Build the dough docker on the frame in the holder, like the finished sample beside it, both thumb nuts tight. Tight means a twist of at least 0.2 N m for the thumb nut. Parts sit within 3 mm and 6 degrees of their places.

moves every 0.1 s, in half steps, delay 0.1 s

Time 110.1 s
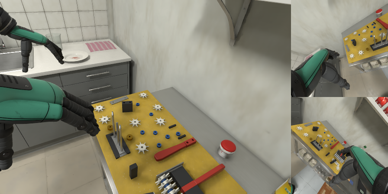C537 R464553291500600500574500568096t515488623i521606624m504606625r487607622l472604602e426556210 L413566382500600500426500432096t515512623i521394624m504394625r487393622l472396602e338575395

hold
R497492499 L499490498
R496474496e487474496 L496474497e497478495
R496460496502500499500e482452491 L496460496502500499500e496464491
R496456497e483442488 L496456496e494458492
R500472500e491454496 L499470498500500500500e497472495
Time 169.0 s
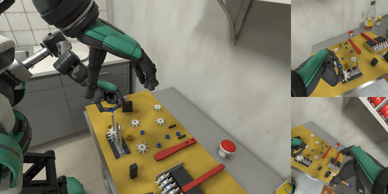C537 R488544318500600500588500548096t515488623i521606624m504606625r487607622l472604602e429544248 L474600361518593467412500452006t518468606i518439608m507456565r490458558l479459553e401567438

L501500502
L501504502
L501508502
L500512500
L500512500
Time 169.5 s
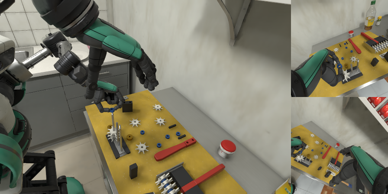C537 R488544318500600500588500548096t515488623i521606624m504606625r487607622l472604602e429544248 L474601361518593467412500452006t518468606i518439608m507456566r490458558l479459553e401568438

L500512500
L501510502
L500510500
L500510500
L500510500
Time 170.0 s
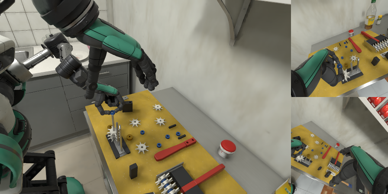C537 R488544318500600500588500548096t515488623i521606624m504606625r487607622l472604602e429544248 L475604361518593467412500452006t518468606i518439608m507456566r490458558l479459553e401569439

L500510500
L500510500
L500510500
hold
hold
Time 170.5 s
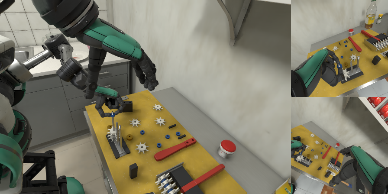C537 R488544318500600500588500548096t515488623i521606624m504606625r487607622l472604602e429544248 L475607361518593467412500452006t518468606i518439608m507456566r490458558l479459553e401570439

hold
L498514501
L498534501e500508504
L498558501e503516505
L500568500
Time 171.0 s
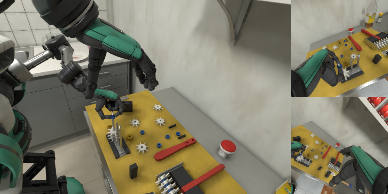C537 R488544318500600500588500548096t515488623i521606624m504606625r487607622l472604602e429544248 L474610361517593467412500453006t518468606i518439608m507456566r490458558l479459553e401572440

L500562500
L502542499
L499530498
L497520499
L497514499
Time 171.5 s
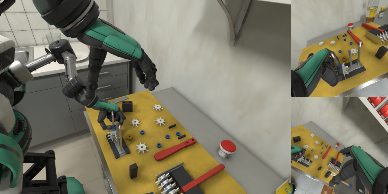C537 R488544318500600500588500548096t515488623i521606624m504606625r487607622l472604602e429544248 L475624361518593467412500452006t518468606i518439608m507456566r490458558l479459553e403577440

L500510500
L500506500
hold
hold
hold
L500498500500498500500t500500499i500502499
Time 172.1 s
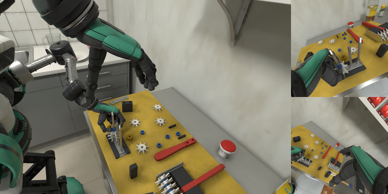C537 R488544318500600500588500548096t515488623i521606624m504606625r487607622l472604602e429544248 L474626361518593467412500452006t518468606i518439608m507456566r490458558l479459553e403578441

Lt501500500i500501500
L499500498t500501500i500499500
L497498499500502500500t500502500i500498500
L498488501t499503500i500497499
L500476504t499500500i500500499
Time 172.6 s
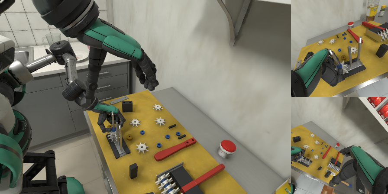C537 R488544318500600500588500548096t515488623i521606624m504606625r487607622l472604602e429544248 L474626361517593467412500452009t518470606i518437608m507456566r490458558l479459553e403578440

L507474523500502500500t499505500i499495500m500500501r500500501l500500501e481488516
L517478547500508500500t499510501i499490500m500501504r500500503l500501502e470496529
L540486565500520500500t498511500i498487500m500500505r500500504e466510535
L560500566500532500500t498508500m500500505l500500502
L582514546500542500500t499504500m499500504l500500502
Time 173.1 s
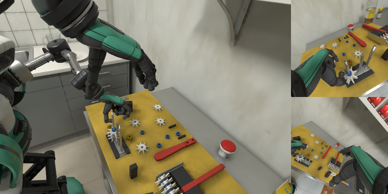C537 R488544318500600500588500548096t515488623i521606624m504606625r487607622l472604602e429545248 L480621371514593466408500462026t516481607i516425607m507456570r490458562l479460555e398578445

L589528513499548498500r500500502
L580532464499552498500l500500502
L561534426499550498500m500500501r500500502e561534443
L539530409499544498500r500501501l500500502
L521526413499536498500r500501501
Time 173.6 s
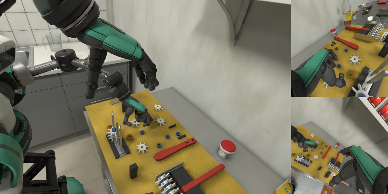C537 R488544318500600500588500548096t515488623i521606624m504606625r487607622l472604602e429544248 L499628366498593463400499504029t515484607i516423607m506456574r490458565l478460558e406588440

L510520430499524498500r500501501
L506512450500514500500l501501501
L505508470500508500500
L503506483
hold
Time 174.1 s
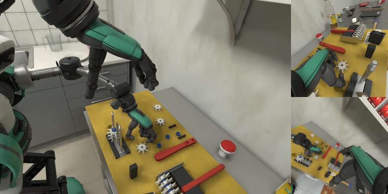C537 R488544318500600500588500548096t515488623i521606624m504606625r487607622l472604602e429544248 L501632352491593464402499521029t515484607i516423607m506456574r490460566l479461560e415592428

hold
hold
L506520490
L515538481
L512538485
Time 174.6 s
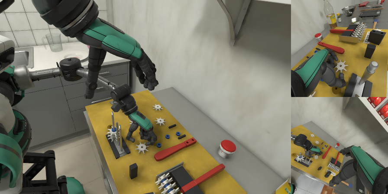C537 R488544318500600500588500548096t515488623i521606624m504606625r487607622l472604602e429544248 L502635350492593463402499521029t515484607i516423607m506456574r490460566l479461560e415593427

L506522495t501498499i500503500e504504494
L500512500t501495499i500505500
L498508501t501495500i501505500
Lt501496500i501505500
L498504501500502500500i500505500
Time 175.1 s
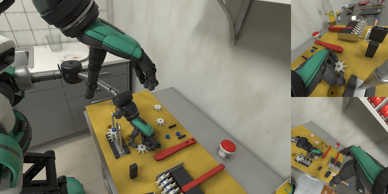C537 R488544318500600500588500548096t515488623i521606624m504606625r487607622l472604602e429544248 L503640349492593463402500521023t517480606i517428607m506456574r490460566l479461560e417596425

Lt500498500i500505500
L500504500500498500500t500498500i501505500
L500504500500498500500t499500500i500501500
Lt499497500i500503499m500500498r500500498l500500498
Lt499494498i501506497m500500497r500500497
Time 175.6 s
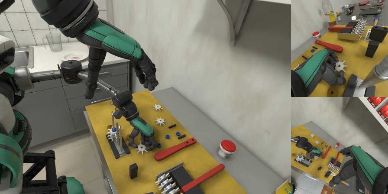C537 R488544318500600500588500548096t515488623i521606624m504606625r487607622l472604602e429544248 L503640349492593463402500521019t518478606i517432608m506456574r490460566l479461560e416596425

Lm500500497l501500497
Lt500493498i502509497m500500497r500500497
L500502500500502500500m500500497r500500497l501499497
L500496500i501509498m500500497
L500484500500500500500t500493498m500500497r500500497l500500498
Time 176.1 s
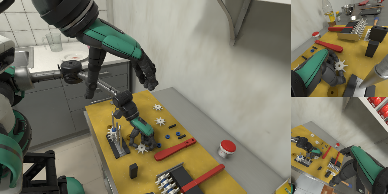C537 R488544318500600500588500548096t515488623i521606624m504606625r487607622l472604602e429544248 L503640349492593463402500522017t518476606i518433607m506456569r491460561l479460555e416596425

L498458501t500494498i501508497m500500497l500500498
L494434501t500496499i501504499m500500497r499499497l500500498
L487412500t500497499l500499498e494456505
L479402504i500504499m500499499l500499499e489446510
L466396513504494503500r500498500l500499500
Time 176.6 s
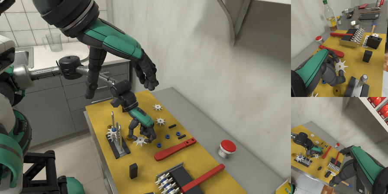C537 R488544318500600500588500548096t515488623i521606624m504606625r487607622l472604602e429544248 L502625349492593463402500522014t518475607i518434608m506456565r490459557l479460552e416590426

L453400522507486505500
L437406527511482508500t500497498i501506498r500499500
L428418530513478509500t499496498m500500499r500499499l500499499
L423436530512478510500t499495498i501507497
L425458529509482509500t499494497i501508496e460454527
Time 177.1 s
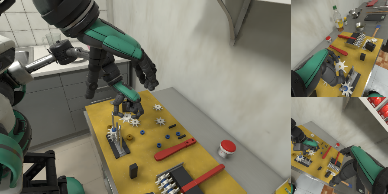C537 R488544318500600500588500548096t515488623i521606624m504606625r487607622l472604602e429544248 L487601356493595470400494506015t518474607i517434608m506455564r490457557l478458552e409574432

L437482525506488508500t500494497i502509496m500500499
L454498521504492504500r500500499
L474506511
L487506505t500495497i501507497
L495504503501500502500t500497498i500505498
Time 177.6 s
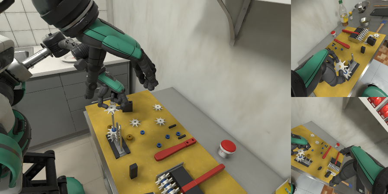C537 R488544318500600500588500548096t515488623i521606624m504606625r487607622l472604602e429544248 L474598361492596473400491497015t518474607i518434608m506455563r490457556l478458551e401568438

L498502501t500498498i500504498m500500501
L500500500501500502500r500500501l501501501
Lm500500502
Li501505498r500501501
L500502500
L503506501
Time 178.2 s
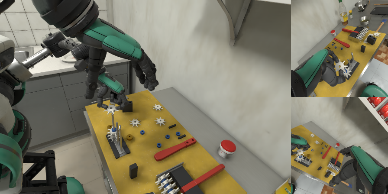C537 R488544318500600500588500548096t515488623i521606624m504606625r487607622l472604602e429544248 L474598361491596473401490497015t518474607i517434608m506455565r490457557l479459552e400568439

L503510501
L501510502
L500512500
L500512500
L500512500
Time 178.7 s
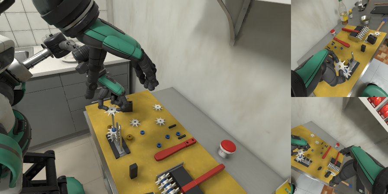C537 R488544318500600500588500548096t515488623i521606624m504606625r487607622l472604602e429544248 L474601361491596473401490497015t518474607i517434608m506455565r490458557l479459552e401569439

L500510500
L500512500
L500512500
L500512500
L500510500
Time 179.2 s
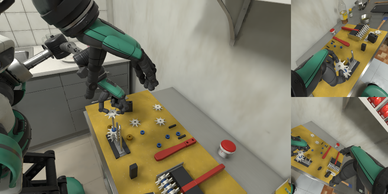C537 R488544318500600500588500548096t515488623i521606624m504606625r487607622l472604602e429544248 L474604361491596473401490497015t518474607i517434608m506455565r490458557l479459552e401570440

L498512501
L498510501
hold
hold
L500500500
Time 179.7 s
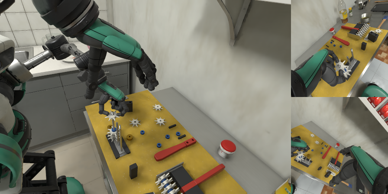C537 R488544318500600500588500548096t515488623i521606624m504606625r487607622l472604602e429544248 L474607361491596473401490497015t518474607i517434608m506455565r490458557l479459552e401572440

hold
L500506500
L500518500
L500538500500498500500e498508505
L498560501500494500500
L497568499500494500500
L499554498499496498500
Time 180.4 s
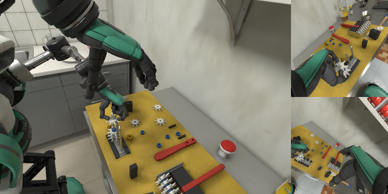C537 R488544318500600500588500548096t515488623i521606624m504606625r487607622l472604602e429545248 L474615361491596473401489496015t518474607i517434608m506455565r490458557l479459552e401574441

L499534498
L498520501500498500500
L498510501
hold
hold
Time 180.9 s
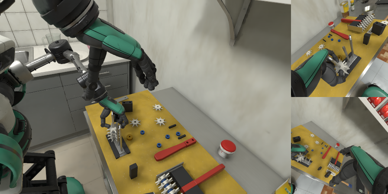C537 R488544318500600500588500548096t515488623i521606624m504606625r487607622l472604602e429544248 L474624361492596473401490493015t518474607i517434608m506455565r490458557l479459552e402577442

Lt499499499i500503499
Lt500499500i500501500
L500500500t500501500i500499500
L500498500t500502500i500498500
L500488500t500503500i500498500
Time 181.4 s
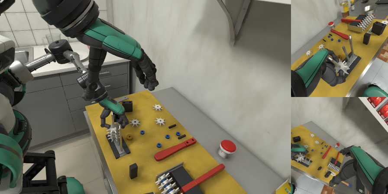C537 R488544318500600500588500548096t515488623i521606624m504606625r487607622l472604602e429544248 L474624361492596473401490493016t518475607i517433608m506455565r490458557l479459552e402577442

L498476505t500503500i500497500
L502474530499498498500t499507500i499492499m500501503r500500502l500501502
L508480556499494498500t498506500m500501505r500501504l500501504e473494522
L534488563496488497500m500500506l500501503e483500515
L566496552496482496500t499497500i500504500m500500506r500501507l500501505e504504498
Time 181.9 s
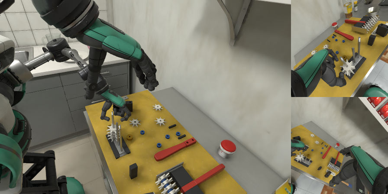C537 R488544318500600500588500548096t515488623i521606624m504606625r487607622l472604602e429544248 L476619369494596472401491490027t516482607i516424607m506456569r490459560l478460555e399576445

L590518515495474494500t500495500
L604530475496470491500t501495500i501505500
L604538445495468489500i500503500m500500501
L597540435495468489500i500502500
L584538435496472488500t500499500e560516409
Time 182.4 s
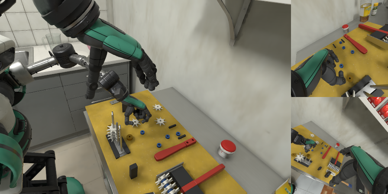C537 R489544318500600500588500548096t515488623i521606624m504606625r487607622l472604602e429544248 L501625367507594467406495467019t517477607i517430607m506456574r490460566l478461559e408579435

L571534442497476490500i500502500e548516413
L555526454498484492500t500495498i501506498m500500498r500500498l501500499e536526430
L537522468499490494500t500499499i500501499m501500500r500500499l501500500e525534452
L520514481i499498500m500500501e512530476
L508508489t500501501i499497501r500500501l500500501e507520487
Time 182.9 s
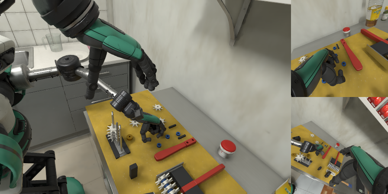C537 R488544318500600500588500548096t515488623i521606624m504606625r487607622l472604602e429544248 L516633355517593467412499453014t517474606i517433606m507456573r490460565l479461559e420586415

L502504495499498498500e505512493
L500500496
hold
hold
hold
Le496470497
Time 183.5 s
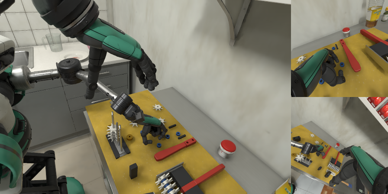C537 R488544318500600500588500548096t515488623i521606624m504606625r487607622l472604602e429544248 L517633354518593467412500452016t517475607i517431607m506456575r490460566l479461560e421589414

Le495438487
Le492426479
Le491430469
Re500500500 L497498499501500502500e488434463
Le486422449
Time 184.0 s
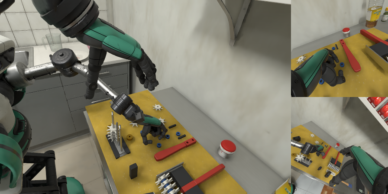C537 R488544318500600500588500548096t515488623i521606624m504606625r487607622l472604602e429544248 L517633354518593467412500452016t517475607i517431607m506456575r490460566l479461560e420577411

L502494504e485432447
Le486452451
Le485458447
Le486464445
Le486470445
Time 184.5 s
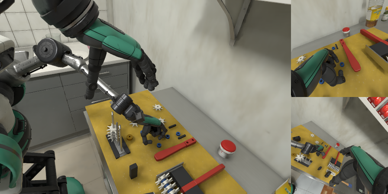C537 R488544318500600500588500548096t515488623i521606624m504606625r487607622l472604602e429544248 L517633354518593467412500452016t517475607i517431607m506456575r490460566l479461560e416561398

Le489480456
hold
hold
hold
hold
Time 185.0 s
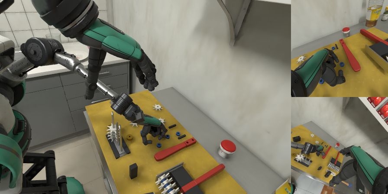C537 R488544318500600500588500548096t515488623i521606624m504606625r487607622l472604602e429544248 L517633354518593467412500452016t517475607i517431607m506456575r490460566l479461560e414557389

L516516496e516528505
L530532494e529552508
L525534496e525548510
L511522499t500497500i500502500e511524508
L500514500t501495500i501505501e504512509
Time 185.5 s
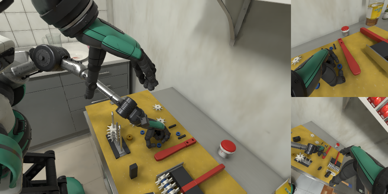C537 R488544318500600500588500548096t515488623i521606624m504606625r487607622l472604602e429544248 L521638353517593467412499452016t517475607i517431607m506456575r490460566l479461560e418565391

L497508499e503506505
Li500505500e504506507
L500504500i500505500
Lt500499500i501505500e502506508
Lt500497500i501505500
